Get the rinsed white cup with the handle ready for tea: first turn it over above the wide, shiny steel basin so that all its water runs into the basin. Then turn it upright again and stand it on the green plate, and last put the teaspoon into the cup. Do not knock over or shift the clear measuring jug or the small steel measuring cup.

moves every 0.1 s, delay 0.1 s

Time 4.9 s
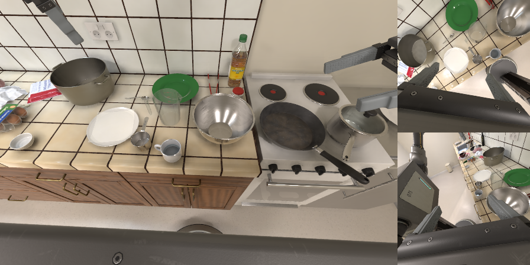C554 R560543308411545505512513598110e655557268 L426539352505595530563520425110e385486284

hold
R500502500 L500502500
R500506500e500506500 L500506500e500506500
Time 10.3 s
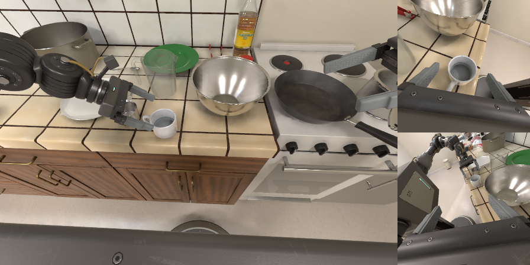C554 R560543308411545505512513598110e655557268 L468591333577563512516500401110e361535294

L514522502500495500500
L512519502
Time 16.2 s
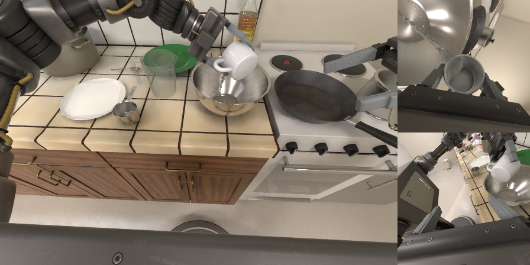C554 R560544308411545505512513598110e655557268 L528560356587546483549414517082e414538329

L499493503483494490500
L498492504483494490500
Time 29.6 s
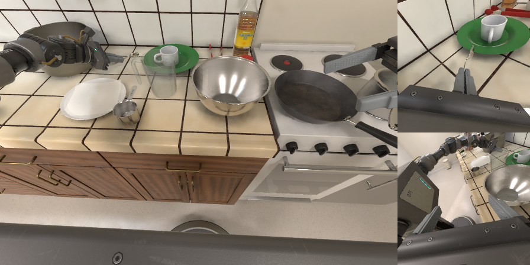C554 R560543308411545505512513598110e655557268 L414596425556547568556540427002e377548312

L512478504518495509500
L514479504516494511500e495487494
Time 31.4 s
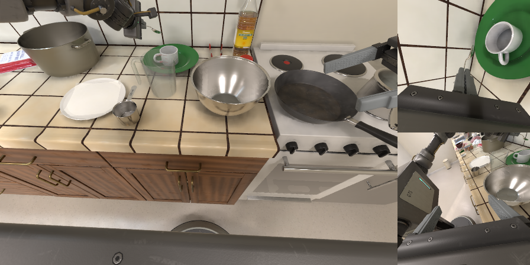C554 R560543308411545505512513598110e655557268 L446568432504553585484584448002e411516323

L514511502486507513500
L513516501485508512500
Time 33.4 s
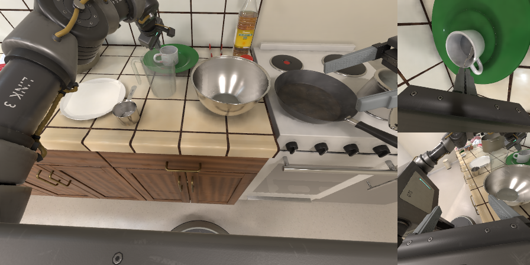C554 R560543308411545505512513598110e655557268 L454591434499582558455551427002e442531331

L500499500500501500540
L499498500500501500540
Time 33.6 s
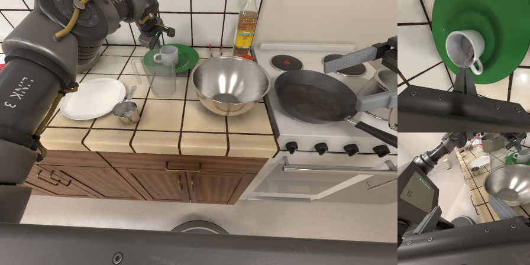C554 R560543308411545505512513598110e655557268 L454591434499582558455551427002e442531331

L499498500500500500540
L500496499500500500540
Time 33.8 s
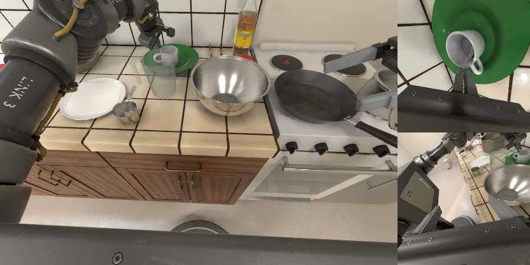C554 R560543308411545505512513598110e655557268 L453590434499582558454551427019e442531331

L500490495499500500534
L499481492
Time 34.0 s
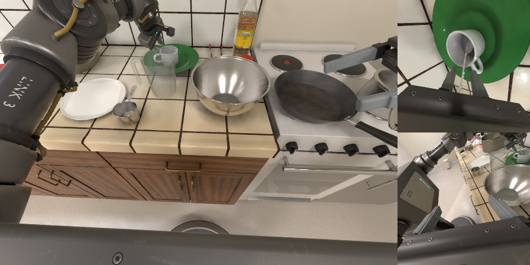C554 R560543308411545505512513598110e655557268 L454590433499582558454551427048e441530331

L498471488
L497465486
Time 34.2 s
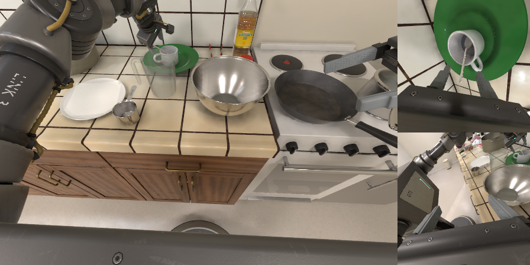C554 R560544308411545505512513598110e655557268 L453585431499582557454550427060e439524329

L494458485
L492455486
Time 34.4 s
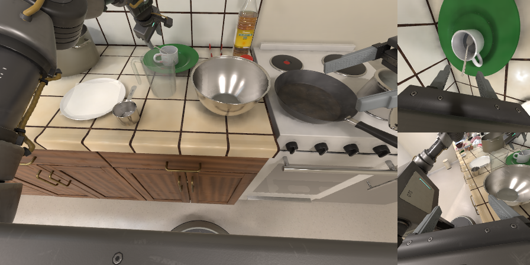C554 R560543308411545505512513598110e655557268 L453578429499582557454551427060e436518327

L489452486
L488454486
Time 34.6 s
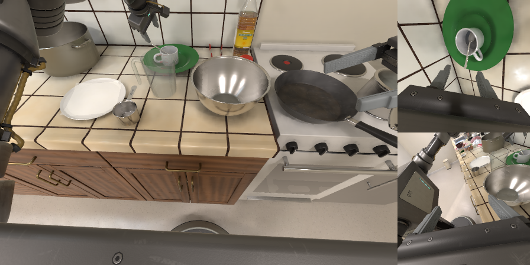C554 R560543308411545505512513598110e655557268 L451569426499582557454551427060e434511324

L487458488
L488465489
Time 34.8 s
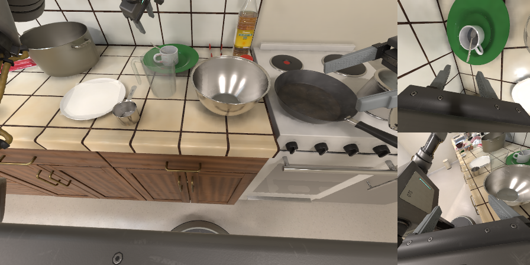C554 R560543308411544505512513598110e655557268 L448559423499582557454551427060e432506322

L492479494
hold
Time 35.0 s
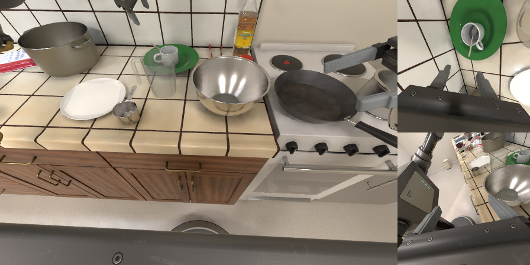C554 R560543308411545505512513598110e655557268 L446553421499582557454551427060e431503320

hold
L500501500
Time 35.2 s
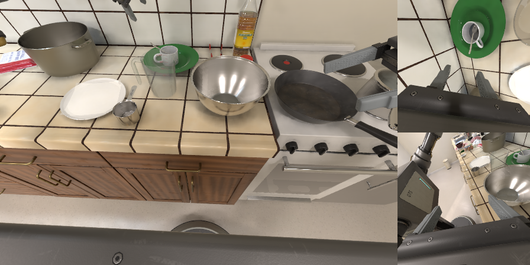C554 R560543308411545505512513598110e655557268 L446552421499582557454550427060e432503320

hold
hold
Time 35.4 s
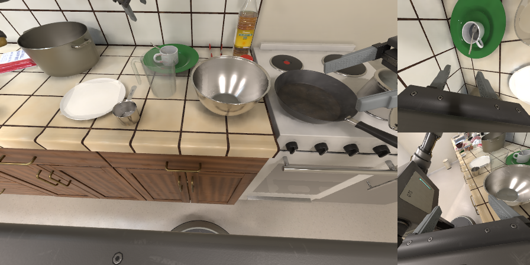C554 R560544308411545505512513598110e655557268 L446552421499582557454550427060e431503320

hold
hold
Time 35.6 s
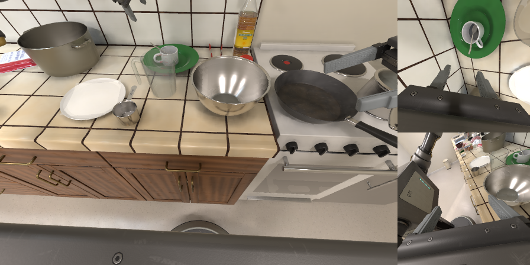C554 R560543308411545505512513598110e655557268 L446552421499582557454550427060e431503320

hold
hold
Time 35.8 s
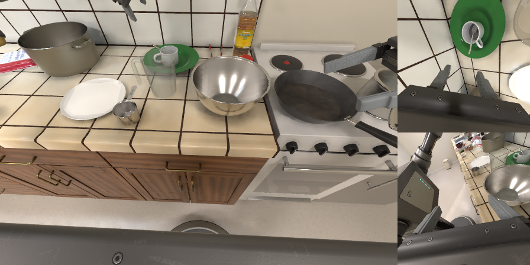C554 R560543308411545505512513598110e655557268 L446552421499582557454550427060e431503320

hold
hold
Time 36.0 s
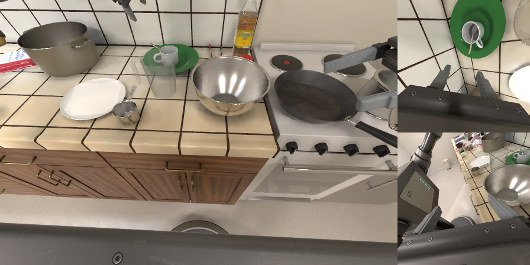C554 R560543308411545505512513598110e655557268 L446552421499582557454550427060e431503320

hold
hold
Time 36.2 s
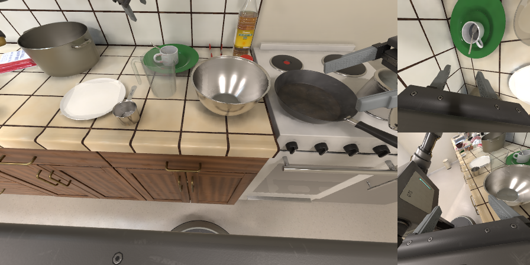C554 R560543308411545505512513598110e655557268 L446552421499582557454550427060e431503320

hold
hold
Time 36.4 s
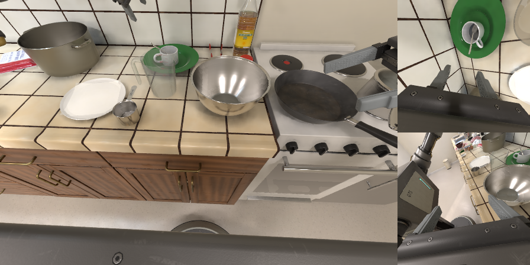C554 R560543308411545505512513598110e655557268 L446552421499582557454550427060e431503320

hold
hold
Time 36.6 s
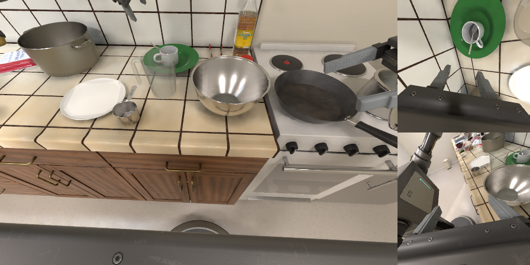C554 R560543308411545505512513598110e655557268 L446552421499582557454550427060e431503320

done
